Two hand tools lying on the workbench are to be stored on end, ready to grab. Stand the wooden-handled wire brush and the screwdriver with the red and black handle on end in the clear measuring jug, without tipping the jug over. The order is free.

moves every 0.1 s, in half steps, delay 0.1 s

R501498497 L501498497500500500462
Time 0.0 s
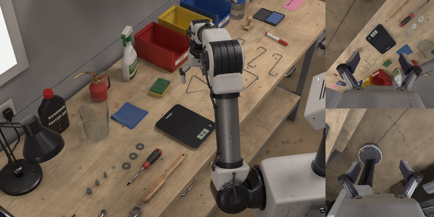C545 R654762587500600500599500515096e665691510 L531777568500600500401500485096e542694495

L494510496500498500500
L484530491502494499500
L472550487504480500500
L461564487507464502500
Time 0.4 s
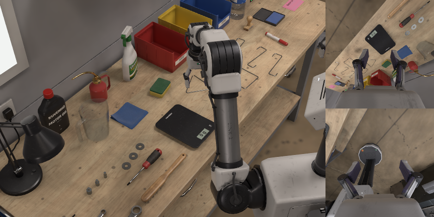C545 R654762587500600500599500515096e666692510 L530780568500600500402500483058e541694495

L457566486510446505500
L458566485513434506500
L460562485514428508500
L463558486512426508500
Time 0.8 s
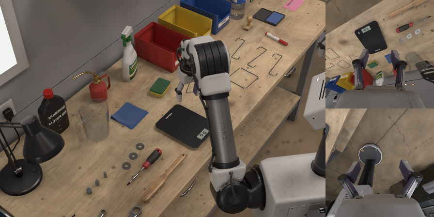C545 R654762587500600500599500515096e666692510 L521793566497600506414500449058e533696496

L463554486510428511500
L464552488509430512500
L464552488507432512500
L464552488505432513500
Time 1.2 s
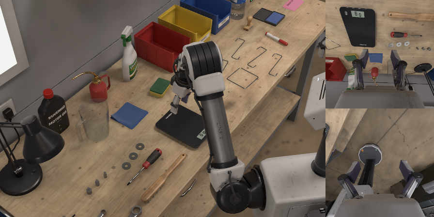C545 R654762587500600500599500515096e666692510 L514804564487599508447500415058e529698499

L463554486506432515500
L463554486504430516500
L463556486502428516500
L465558485500424517500
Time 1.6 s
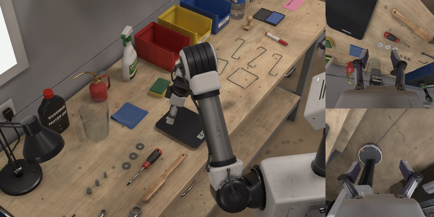C545 R654762587500600500599500515096e666692510 L507815561476597502490500401058e526704505

L465562485498424518500
L467564485497424516500
L468564484495424515500
L470566483493424515500
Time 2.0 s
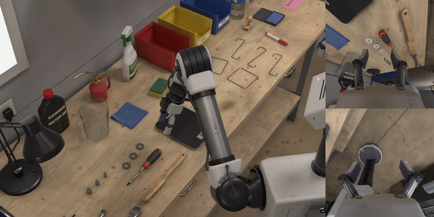C545 R654762587500600500599500515096e666691510 L500827559469594486539499408058e524714514

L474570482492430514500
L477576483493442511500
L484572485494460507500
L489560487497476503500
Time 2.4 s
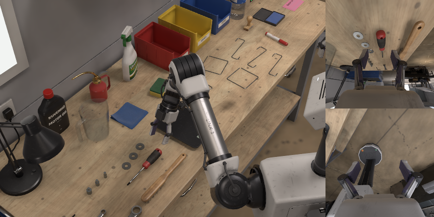C545 R654762587500600500599500515096e666691509 L495842556472591468575500434058e520729523

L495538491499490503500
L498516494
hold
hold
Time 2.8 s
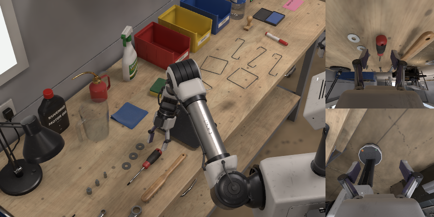C545 R654762587500600500599500515096e666691509 L494849555474590465579500439058e518737527

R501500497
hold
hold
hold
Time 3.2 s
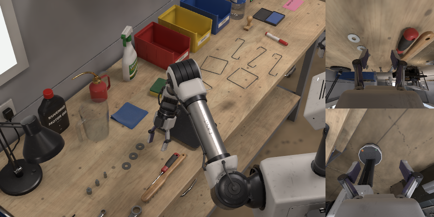C545 R654762587500600500599500515096e665691509 L494849555473590465579500439058e518737527

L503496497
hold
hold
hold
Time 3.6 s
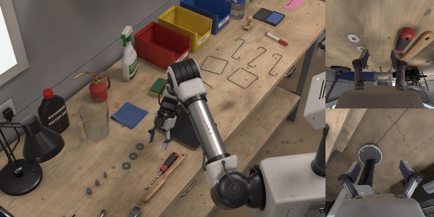C545 R654762587500600500599500515096e665691509 L494848555473590465579500439058e518736527

L515494482500500500470
L530488466498498501500
L548476444497498503500
L561468433495496504500
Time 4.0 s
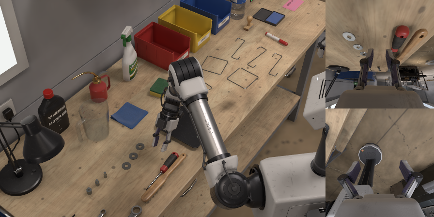C545 R654762587500600500599500515096e665691509 L497847551473590464580500439028e519734526

L570470423493496505500
L566480425493496505500
L547500438494496502500
L526516461
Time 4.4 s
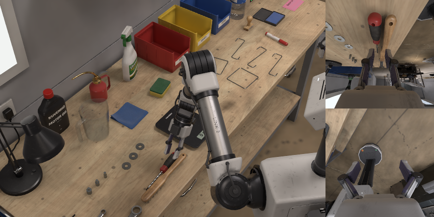C545 R654762586500600500599500515096e665691510 L509843538470587461581501441028e528725524

L509518479497498499500
hold
hold
hold
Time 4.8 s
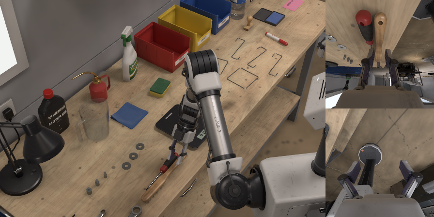C545 R654763587500600500599500515096e665692510 L511845534471587460581500441028e530725525

hold
L497514492
L493530488498502501500
L493536488
